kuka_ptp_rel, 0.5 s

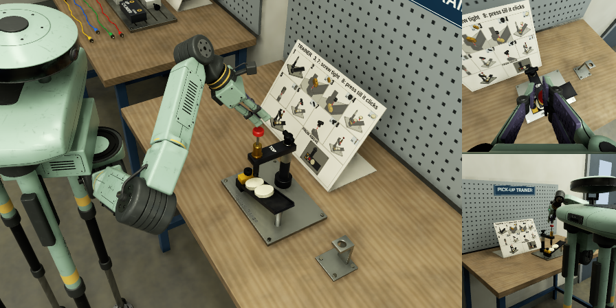R joints 67 116 -43 121 -79 95 65, 641 30 301, 64 0 -77, 0 -100 0, 13. Torso joints 603. Base. Camera 469 -876 1037, 8 72 -69, 99 -10 1

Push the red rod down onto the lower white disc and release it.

PTP_REL {A1 -0.02, A2 -0.41, A3 -0.36, A4 0.41, A5 -0.43, A6 -0.17, A7 0.09}
GRIP(13.1)
